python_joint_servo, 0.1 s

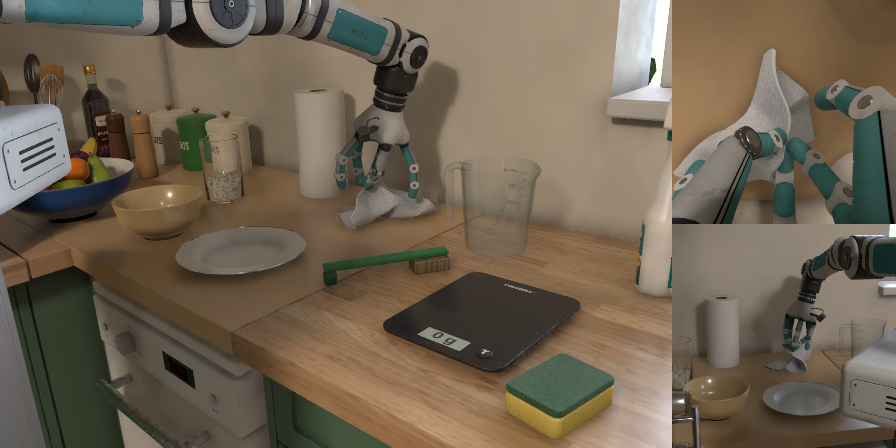R joints 44 86 22 17 78 -61, 635 -458 81, 14 27 -95, 96 18 19, 3, tips 0 -9 147, 53 -17 147, 7 7 147, -5 9 147, -84 -27 146. Torso joints 863. Camera -507 -408 390, 95 1 -32, -1 -100 -5
arm.servo_j([0.773, 1.498, 0.378, 0.302, 1.368, -1.060])
arm.gripper.move(0.003)
arm.move_thumb(0.000, -0.009, 0.147)
arm.move_index(0.053, -0.017, 0.147)
arm.move_middle(0.007, 0.007, 0.147)
arm.move_ring(-0.005, 0.009, 0.147)
arm.move_little(-0.084, -0.027, 0.146)
torso.move(0.863)

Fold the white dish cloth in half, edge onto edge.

arm.servo_j([0.774, 1.515, 0.346, 0.308, 1.380, -1.027])
arm.gripper.move(0.000)
arm.move_thumb(0.000, -0.006, 0.146)
arm.move_index(0.052, -0.017, 0.147)
arm.move_middle(0.002, 0.004, 0.145)
arm.move_ring(-0.003, 0.004, 0.144)
arm.move_little(-0.090, -0.029, 0.144)
